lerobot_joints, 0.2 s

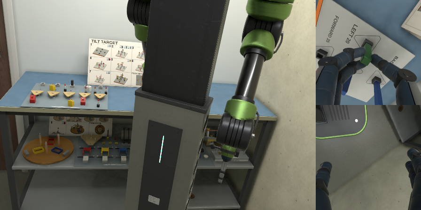R joints 0 -47 123 0 -104 0, 129 -221 758, 20 0 -98, 98 0 20, 126, tips 0 -75 146, 12 74 147, -12 74 147. L joints -1 23 92 -31 -90 -131, 626 262 943, -1 -2 -100, 58 81 -2, 4, tips 0 11 145, 12 -13 146, -12 -9 146. Torso joints 653. Base. Camera -948 -214 1509, 86 28 -42, 36 -93 12
{"right_j1.pos": -0.2, "right_j2.pos": -47.4, "right_j3.pos": 122.9, "right_j4.pos": 0.0, "right_j5.pos": -103.6, "right_j6.pos": 0.0, "right_grip.pos": 100, "right_thumb_x.pos": 0.0, "right_thumb_y.pos": -74.9, "right_thumb_z.pos": 145.6, "right_index_x.pos": 11.5, "right_index_y.pos": 73.7, "right_index_z.pos": 146.7, "right_middle_x.pos": -11.5, "right_middle_y.pos": 73.7, "right_middle_z.pos": 146.7, "left_j1.pos": -1.4, "left_j2.pos": 22.5, "left_j3.pos": 91.6, "left_j4.pos": -31.2, "left_j5.pos": -89.8, "left_j6.pos": -130.8, "left_grip.pos": 4, "left_thumb_x.pos": 0.0, "left_thumb_y.pos": 10.7, "left_thumb_z.pos": 144.8, "left_index_x.pos": 11.5, "left_index_y.pos": -12.9, "left_index_z.pos": 145.7, "left_middle_x.pos": -11.5, "left_middle_y.pos": -8.8, "left_middle_z.pos": 145.7, "t1.pos": 652.8, "forward.pos": 0.0, "left.pos": 0.0, "turn_left.pos": 0.0}

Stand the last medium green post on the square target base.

{"right_j1.pos": -0.1, "right_j2.pos": -47.4, "right_j3.pos": 122.9, "right_j4.pos": 0.0, "right_j5.pos": -103.6, "right_j6.pos": -0.1, "right_grip.pos": 100, "right_thumb_x.pos": 0.0, "right_thumb_y.pos": -74.8, "right_thumb_z.pos": 145.6, "right_index_x.pos": 11.5, "right_index_y.pos": 73.6, "right_index_z.pos": 146.8, "right_middle_x.pos": -11.5, "right_middle_y.pos": 73.6, "right_middle_z.pos": 146.8, "left_j1.pos": -1.5, "left_j2.pos": 22.5, "left_j3.pos": 91.5, "left_j4.pos": -31.2, "left_j5.pos": -89.7, "left_j6.pos": -130.7, "left_grip.pos": 0, "left_thumb_x.pos": 0.0, "left_thumb_y.pos": 3.3, "left_thumb_z.pos": 141.5, "left_index_x.pos": 11.5, "left_index_y.pos": -2.6, "left_index_z.pos": 141.2, "left_middle_x.pos": -11.5, "left_middle_y.pos": -7.1, "left_middle_z.pos": 145.2, "t1.pos": 652.8, "forward.pos": -0.2, "left.pos": 0.0, "turn_left.pos": 0.0}
